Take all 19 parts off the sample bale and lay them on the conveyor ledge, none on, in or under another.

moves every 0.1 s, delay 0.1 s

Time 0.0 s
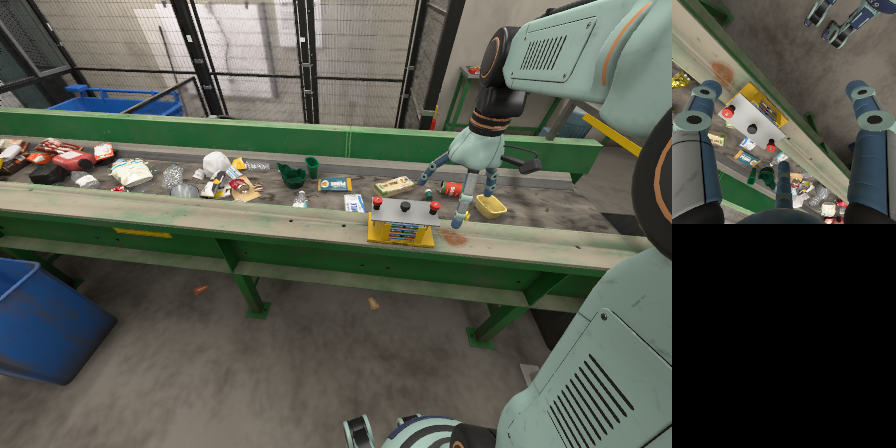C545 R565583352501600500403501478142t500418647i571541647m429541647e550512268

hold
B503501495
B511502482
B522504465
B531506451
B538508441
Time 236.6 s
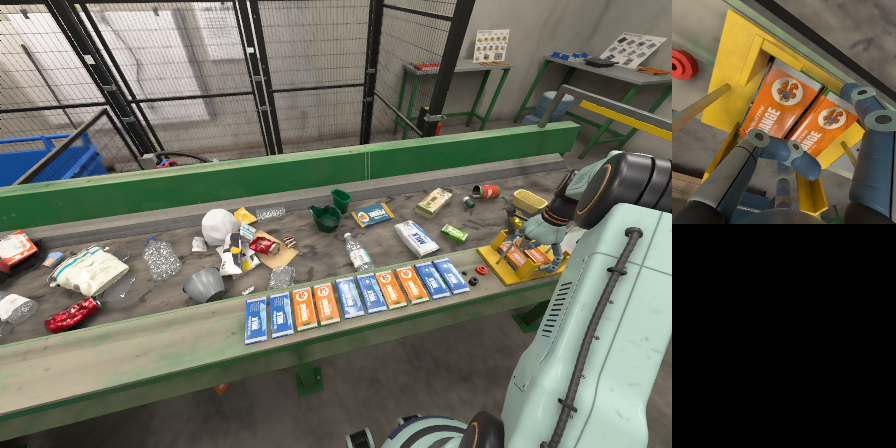C545 R644649365500600500597500523102t500527597i566537646m434537646e593548306

R489469497t500499499
R494459499
R497451500
R496450499
R490461497
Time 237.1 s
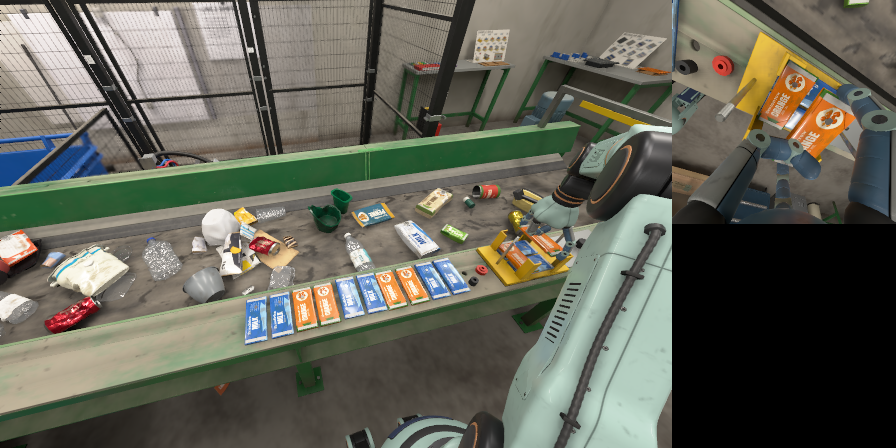C545 R640629364500600500597500523101t500526597i563535647m433537645e587539301

R481475495
R481489496
R490496498
hold
hold
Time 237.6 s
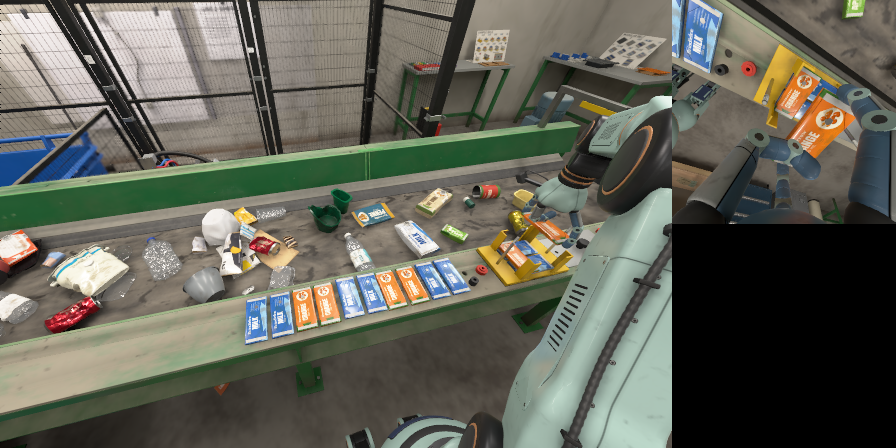C545 R633617362501600500597499523101t500526597i563535647m433537645e582532297

hold
R484500496
R467499493500500501500
R452499489
R442499486
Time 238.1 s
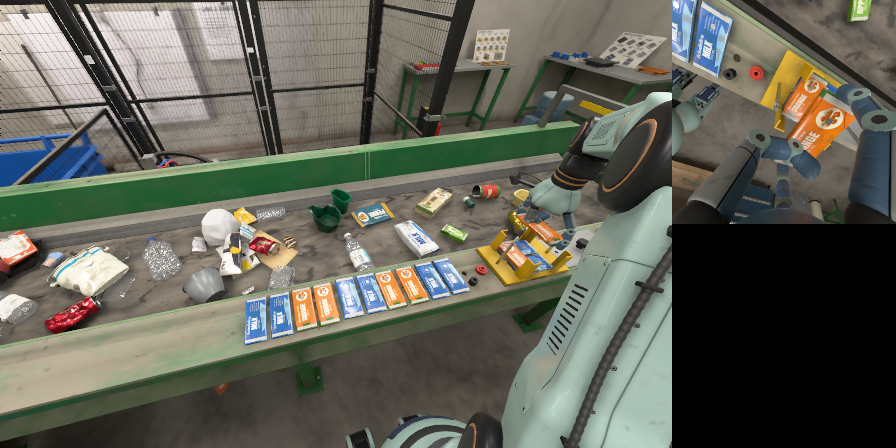C545 R626617361500600500597500523101t500526597i563535647m433537645e577529294

R439499485
R437500485
R438502486
R438504486
R438506486500501501500
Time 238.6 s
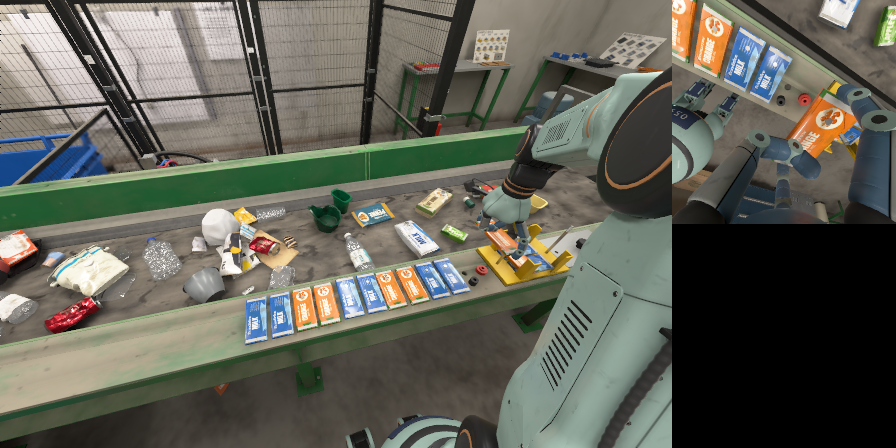C545 R597618354500600500597500523101t500526597i563535647m433537645e560518282

R438507486
R437507485
R437507485499500501500
R437508486
R438508486
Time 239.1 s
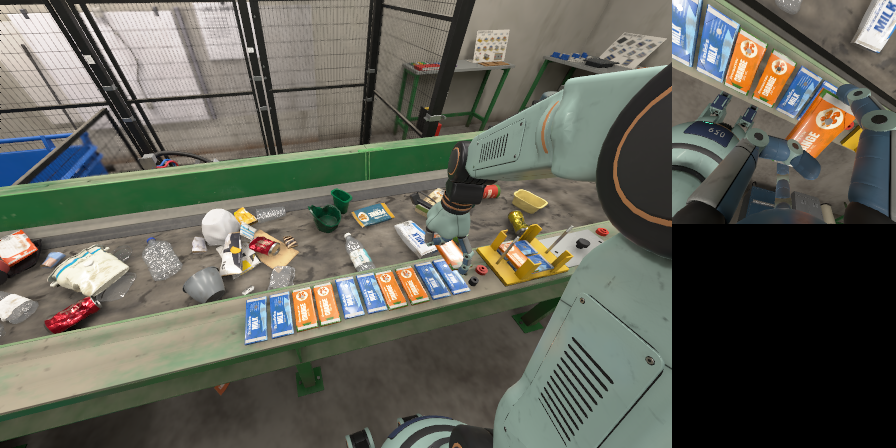C545 R559622345500600500598499522101t500526597i563535647m433537645e550513272

R438508486500501501500
R437508486
R437508486
R437508486
R437509486
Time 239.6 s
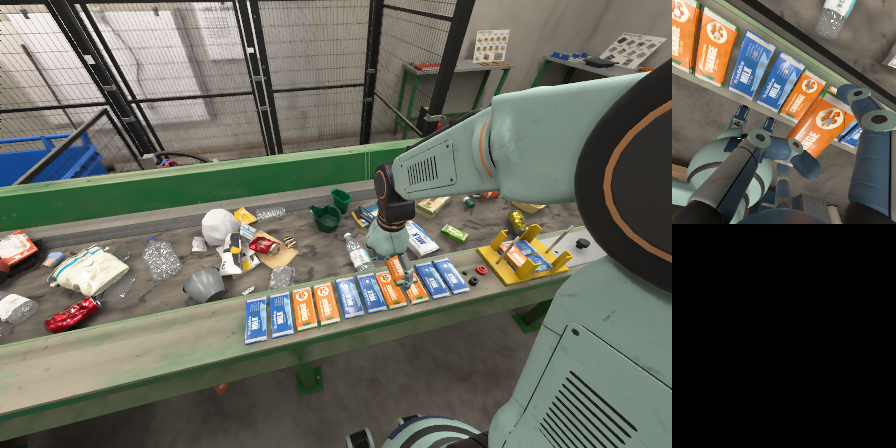C545 R525626337501600501598499521101t500526597i563535647m433537645e544513270

R437509486
R437508486499501501500
R437508486
R437509486
R436509486
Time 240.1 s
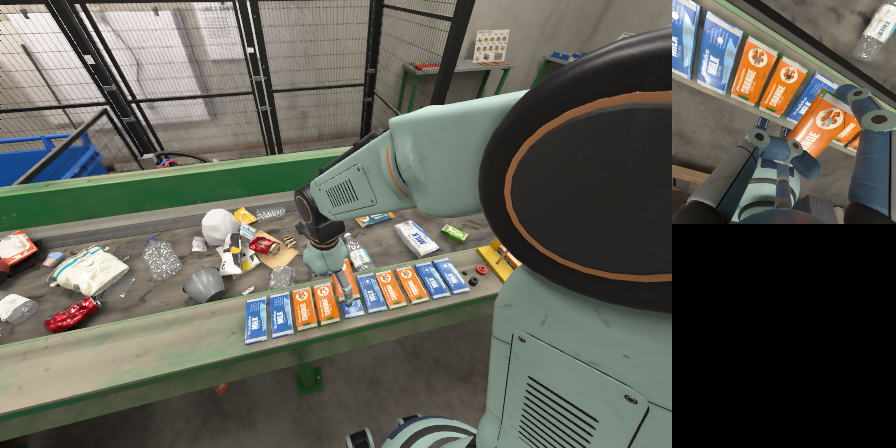C545 R491630330501600500598499520101t500526597i563535647m433537645e533516275

R437509486
R437509486
R436509486
R436509486
R437509486
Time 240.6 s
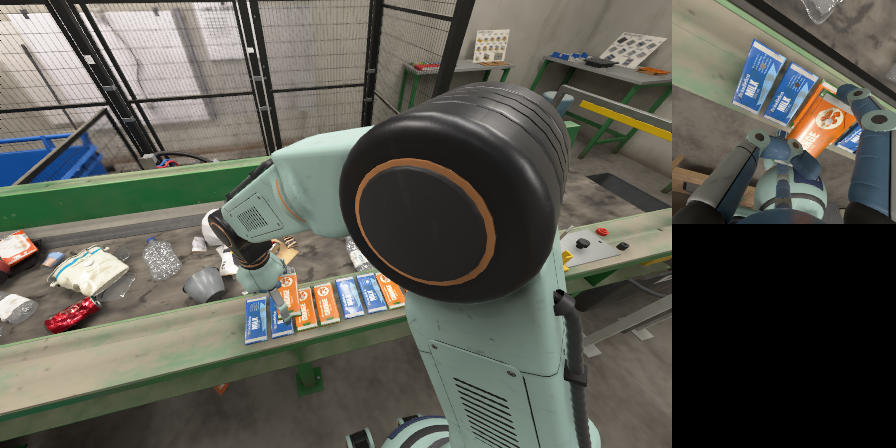C545 R457635322501600500598499520101t500526597i563535647m433537645e514524280

R438511486
R440520487
R448529489
R465535493
R482537496
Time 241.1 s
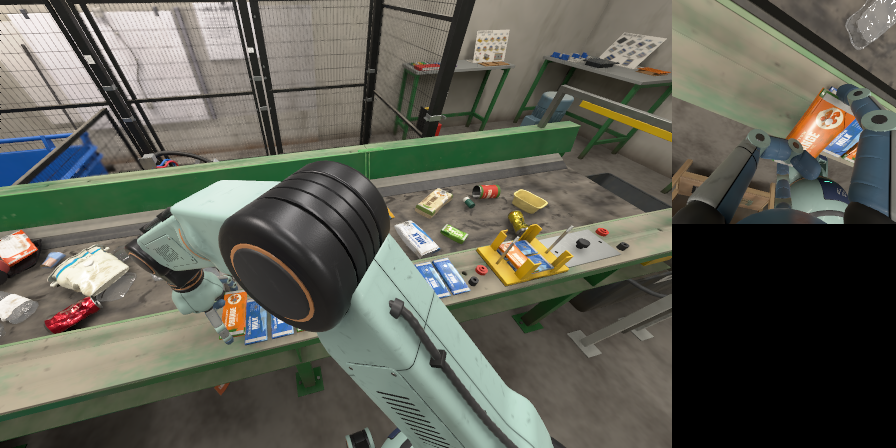C545 R425644315501600500598499520101t500526597i563535647m433537645e493539282

R494528500
R498517501
R500507501
hold
hold
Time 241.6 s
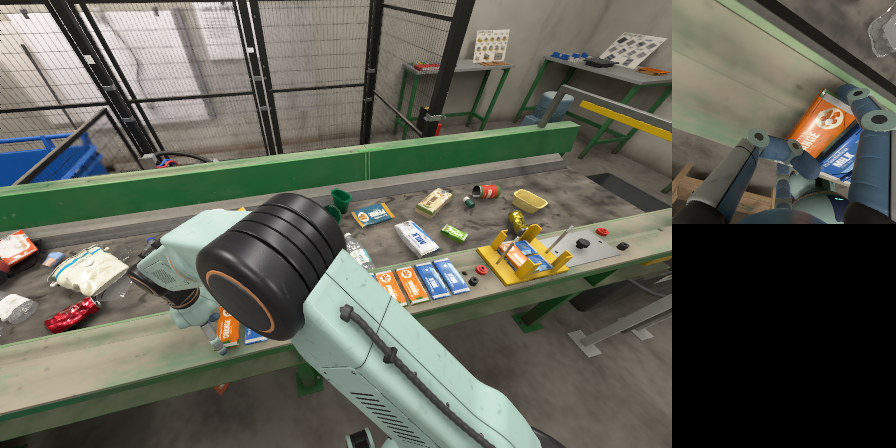C545 R420656314500600500598500520101t500526597i563535647m433537645e486547283

hold
R500500500
Rt500500498i502501500m496502499
Ri501501501m495503499
Ri500500501
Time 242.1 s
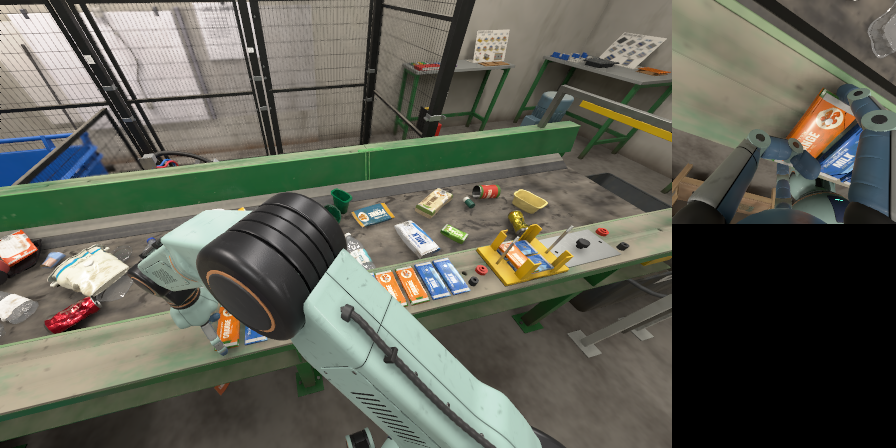C545 R420656314499600500598500520102t500526597i564536647m432537645e486547283

Ri501500501m496502499
Ri502501500m496502499
Ri504502499m498502499
Rt500500501i506504498m499501500
Ri506504498
Rt500500501
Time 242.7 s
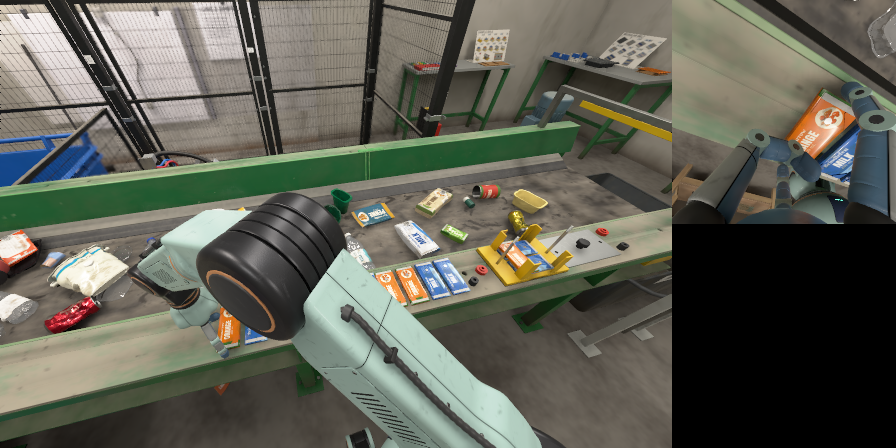C545 R420656314500600500598500520111t500526595i568538647m425541643e486547283

Rt500501502i504503499m500501501
Ri503503499m501501501
Rt500501502i502502499m500501501
Rt500500501
R500494500t500499498
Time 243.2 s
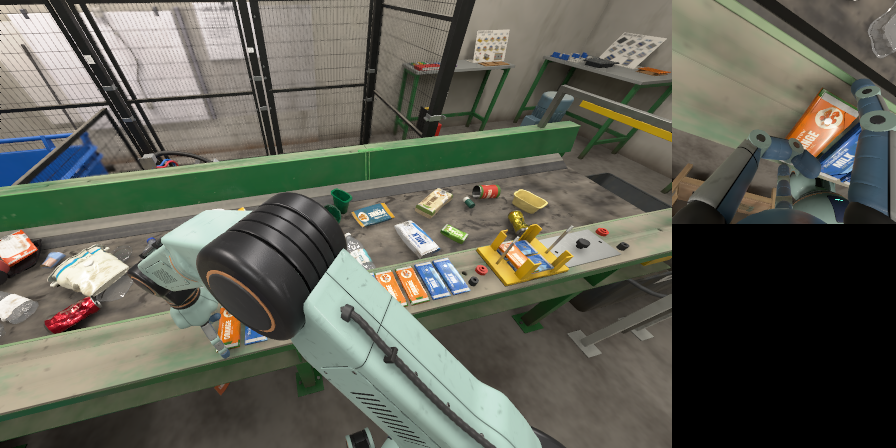C545 R420656314499600500598500520117t500527598i575543645m424543644e486547283

R500484500t500499499
R507472501500499500500t500499499
R519462504500495500500t500499498
R534463508500490500500t500500499
R548474512500486499500
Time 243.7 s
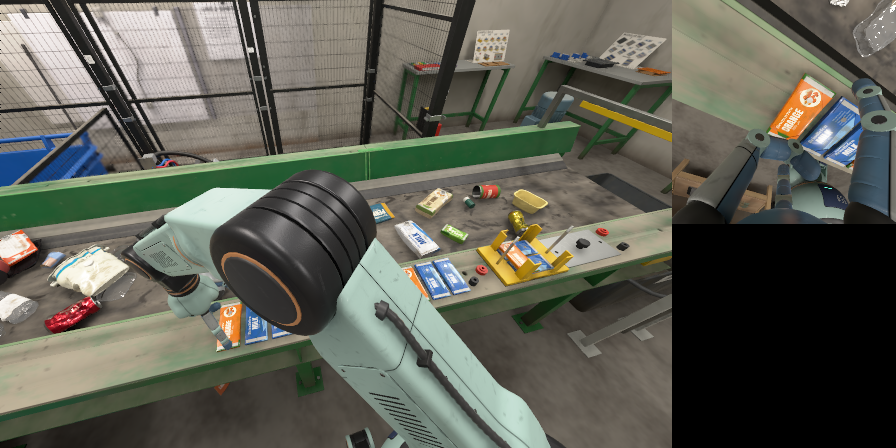C545 R426643315499600501597501525117t500526596i575543645m424543645e492539282

R557484514500483499500
R561489515500481500500
R562491515500480499500t500500501
R562492514500478499500
R562492514500477499500t500501502
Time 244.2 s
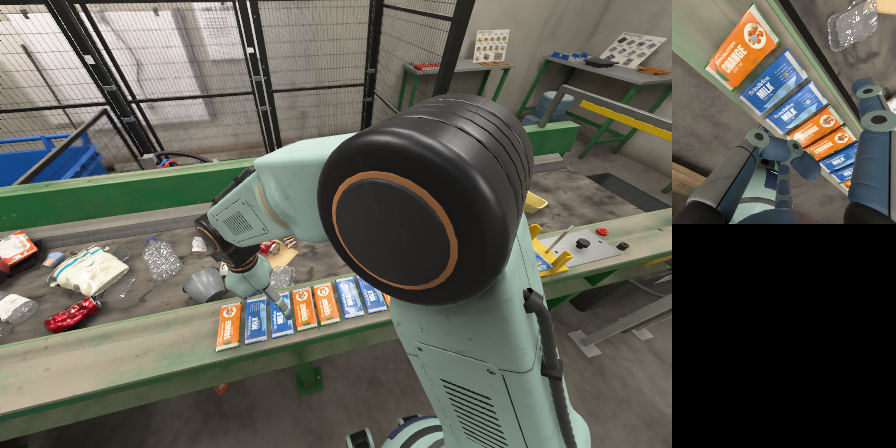C545 R457635322499600501583500556117t500526597i575543645m424543645e513525280

R562492515500476499500
R562492515500474499500
R562492515500473499500t500499498
R562493515500473499500t500499499
R561493515500472499500t500499499
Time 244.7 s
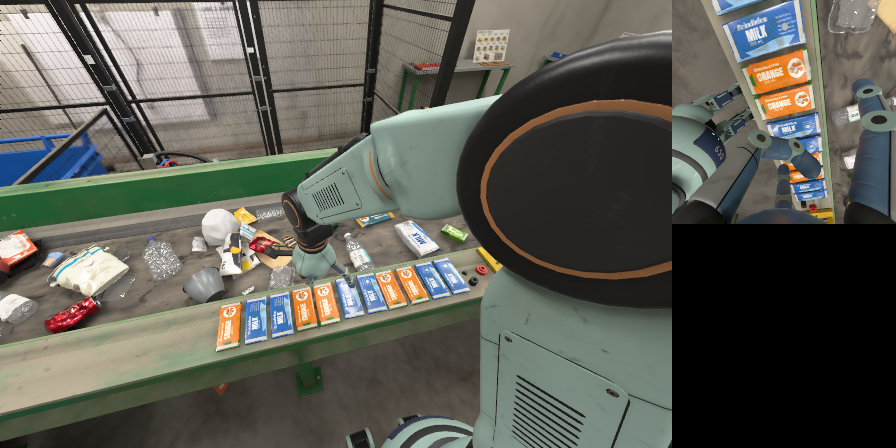C545 R491631330499600500547501588117t500527597i575543645m424543645e532516275

R561492515500471499500t500499499
R561492515501471499500
R562492515501470499500t500500499
R562492515501470498500
R561493515501470498500t500501501
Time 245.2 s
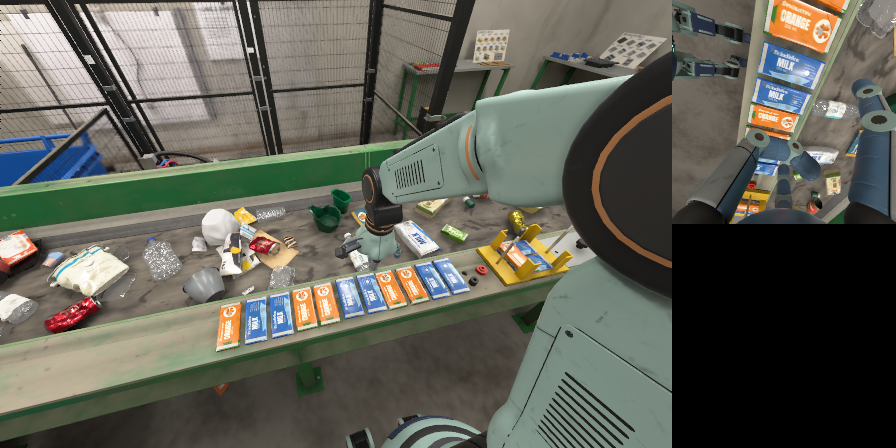C545 R522627337498600500499500600117t500526596i575543645m424543645e543513270

R561493516500470499500
R561493515500471499500
R562492516501470498500t500501502
R563492515501470498500
R562493515500471499500
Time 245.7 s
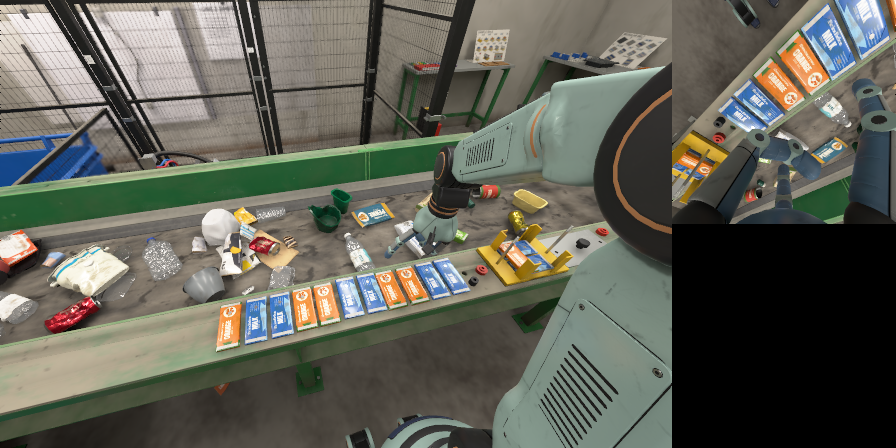C545 R555622344499600500446499584117t500527597i575543645m424543645e549513272

R563493516500471499500t500499499
R563493516501472499500
R562494515501474498500
R562496515500475498500t500499498
R563497516500475499500
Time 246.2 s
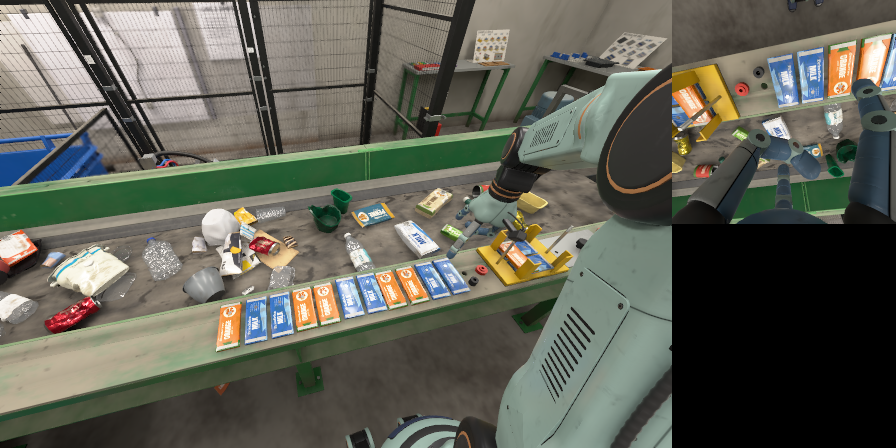C545 R592618353499600500409499541117t500526597i575543645m424543645e559517281

R563499516501476499500t500500499
R562500515501478499500
R562501515500479499500t500500501
R563502515500481499500t500500501
R562502515501483499500t500501501
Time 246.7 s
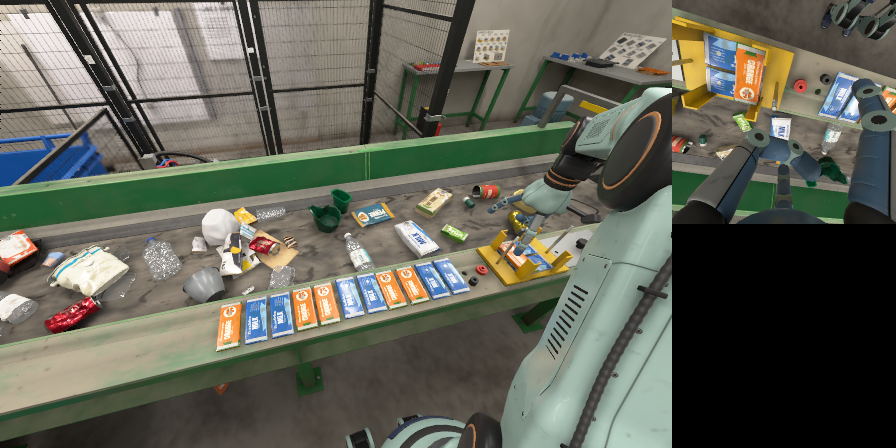C545 R626617361499600499400499499117t500526596i575543645m424543645e576527294

R558502514501485499500t500501502
R550504512501489499500
R537506509501493499500
R519508505t500499498
R506506502t500499499
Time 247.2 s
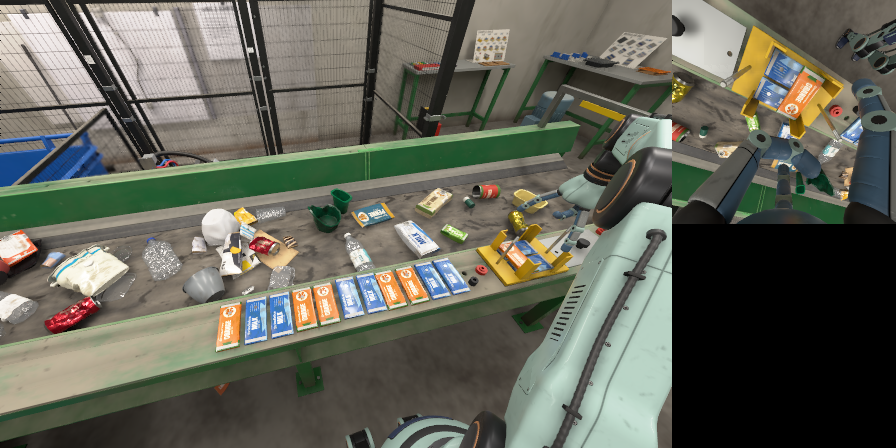C545 R652619366499600500403499477118t500527598i575543645m424543645e594545302

Rt500499499
R500501500t500499499
Rt500500499
hold
R500508500
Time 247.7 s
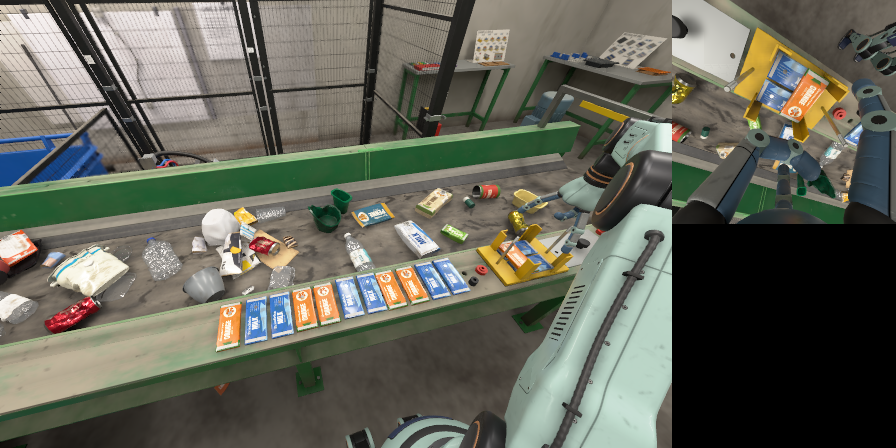C545 R653620367500600500403500478117t500526596i575543645m424543645e595546303

R500523500
R500537500t500500501
R500544500t500501501
R500547500t500501502
R500544500
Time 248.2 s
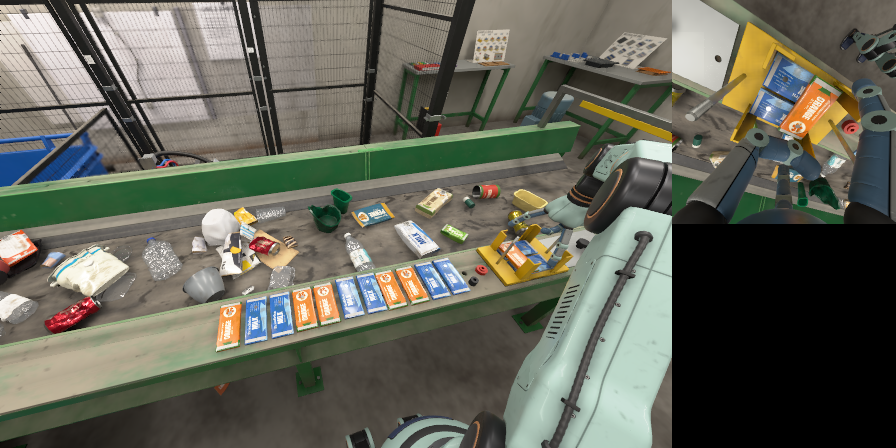C545 R653635367499600500403499477117t500526597i575543645m424543645e597549305

R499534499
R500522500t500499499
R500511500
Rt500499499
Rt500499498
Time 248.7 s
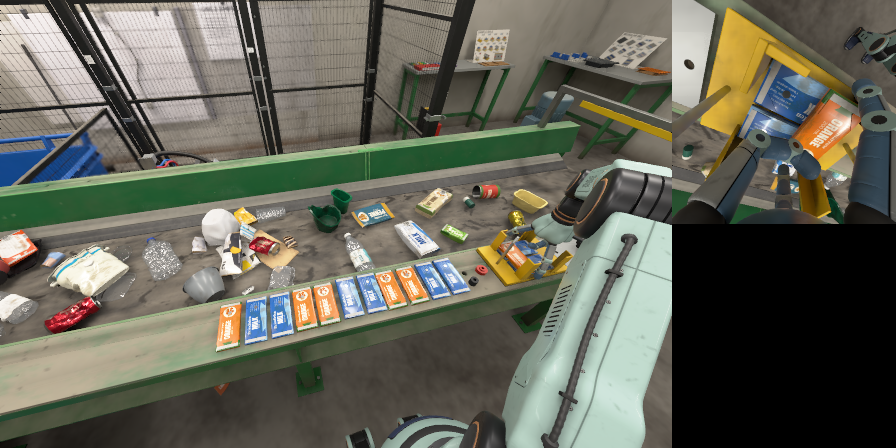C545 R653651367499600500403500477117t500526597i575543645m424543645e599555308

hold
Rt500500499
Ri498498500m502500500
Rt500501501i498498501
Ri497498501m502499501
Rt500501502i496498501m503498501
Rm503498501
Rt500501502i497499500
Rt500500501i497498500m503499500
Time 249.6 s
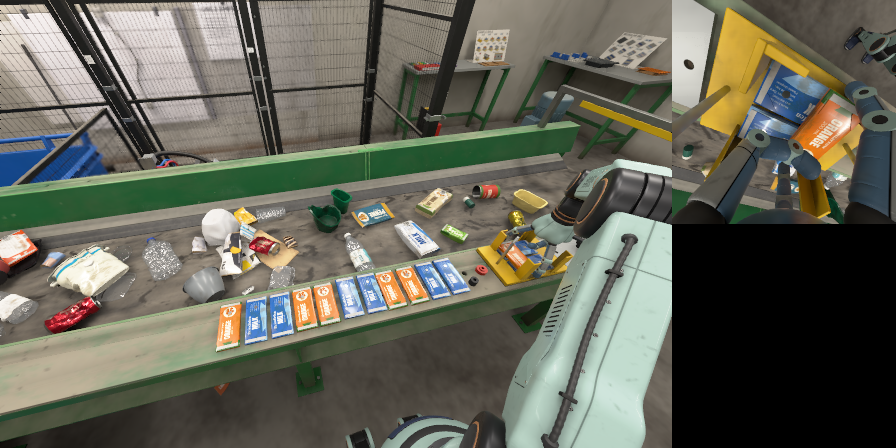C545 R653651367500600500403500477110t500527597i570540646m429541646e599555308

Rt500499498i496498500m503499500
Rt500499499i496498500m503498500
Rt500499499i495497501m504498501
Rt500499498i493496501m505497501
Rt500500499i491496502m506497502
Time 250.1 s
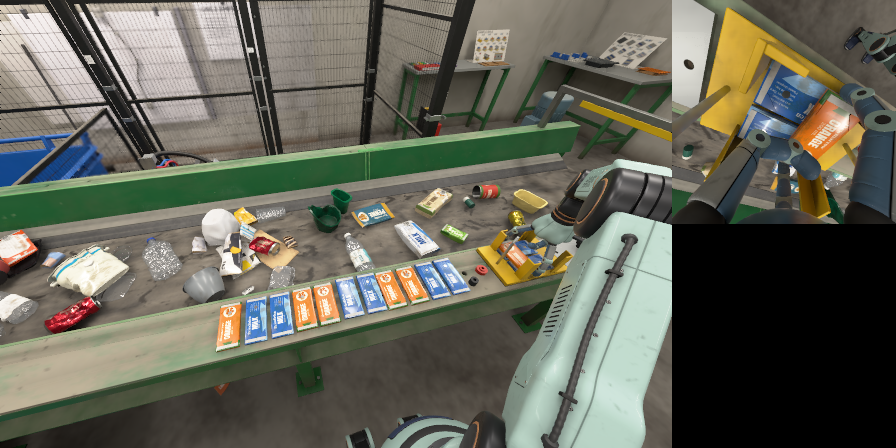C545 R653651367500600500403500477103t500526597i565537646m432539646e599555308

hold
R502498500i492499502m507498502
R506496501t500500501
R509490502i494500501
R510481502
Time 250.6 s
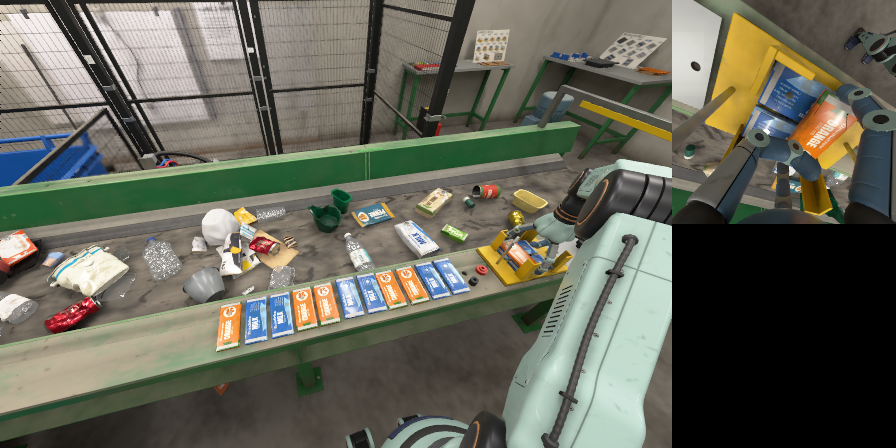C545 R654649367500600500403500477102t500526596i563535647m432537646e599555308

R507469501
R503458501
R499451500
R497449500
R490456498
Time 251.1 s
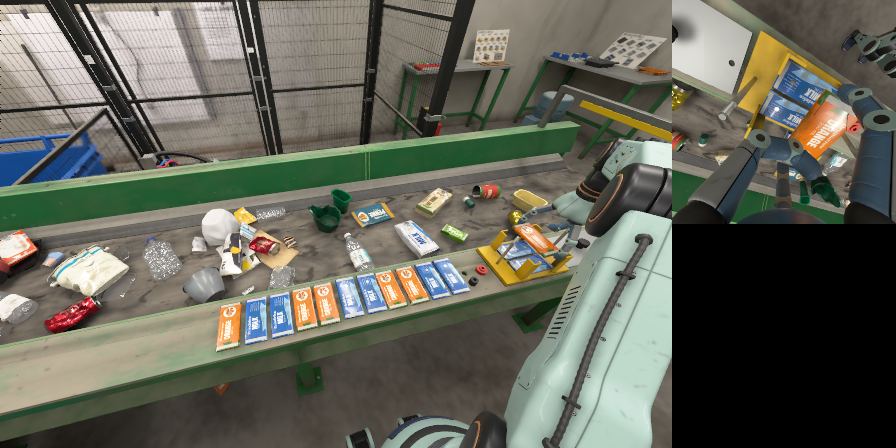C545 R656631368500600500403500478102t500526597i564535646m432537646e599551305

R478472495
R469485493
R466494492
R475499494
R489500497
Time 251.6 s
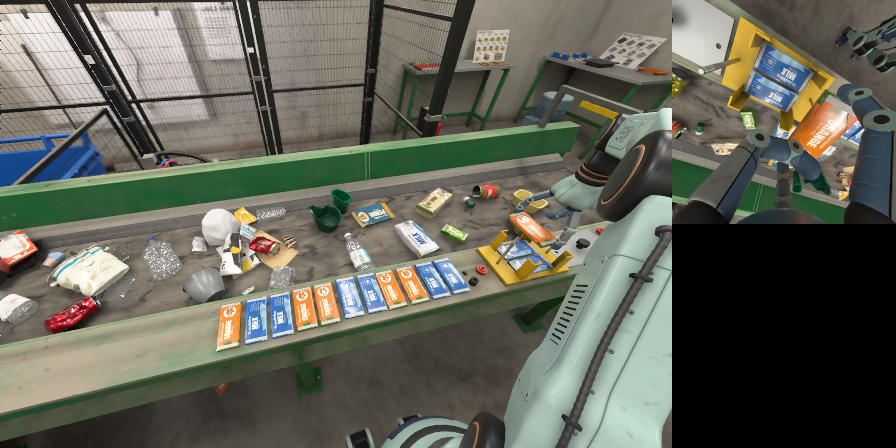C545 R644617365500600501403500478102t500526597i564535646m432537646e589538300

hold
hold
hold
hold
R486500497
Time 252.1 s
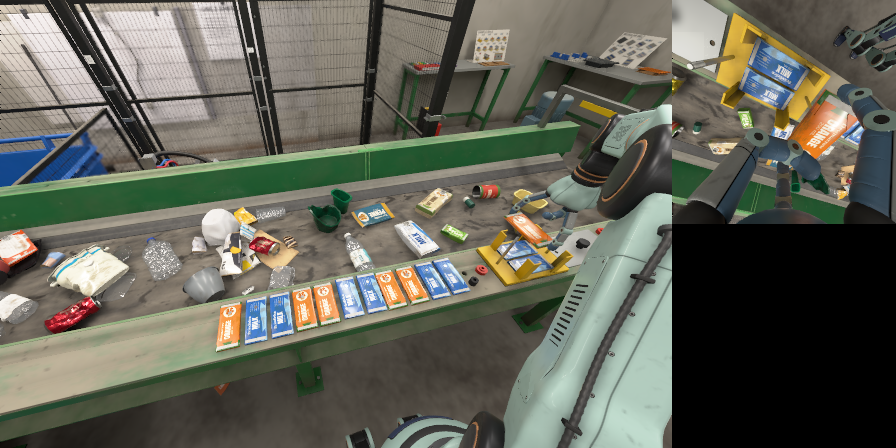C545 R641617364500600500403500478102t500526597i563535646m432537646e587537299

R470500493
R454499490
R444499488
R441499486499500500500
R441500486
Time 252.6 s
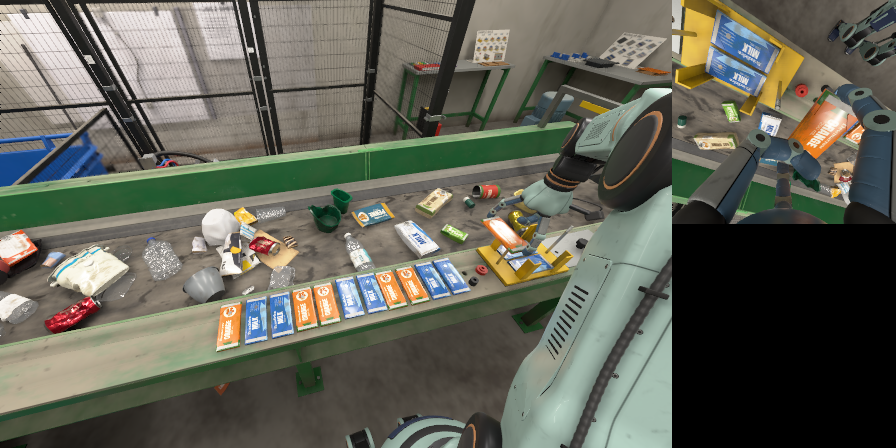C545 R620618359500600501403500478102t500526597i564535646m432537646e576527293

R440501486
R439503486
R440504486
R441505486
R441507486
